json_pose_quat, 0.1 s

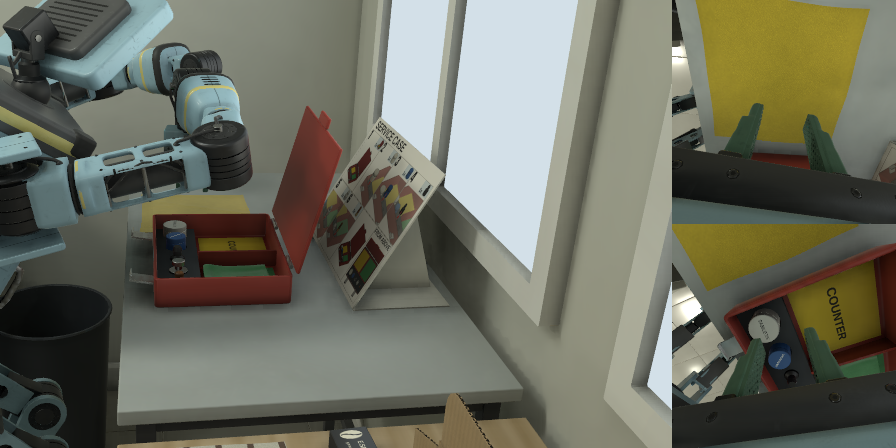R 446 3 976, 0 0 -100, 92 -39 0, 43. L 524 188 977, 0 0 -100, 92 -39 0, 44. Base. Camera -59 -1576 1533, 44 82 -36, 89 -45 7
{"right": {"position": [0.446, 0.003, 0.976], "rotation": [0.002, 0.835, 0.550, -0.001], "gripper": 0.043}, "left": {"position": [0.524, 0.188, 0.977], "rotation": [0.001, -0.834, -0.552, -0.003], "gripper": 0.044}, "base": [0.000, 0.000, 0.000]}

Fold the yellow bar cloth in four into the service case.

{"right": {"rotation": [0.002, 0.835, 0.550, 0.000]}, "left": {"position": [0.523, 0.188, 0.977]}, "base": [0.029, 0.016, 0.085]}
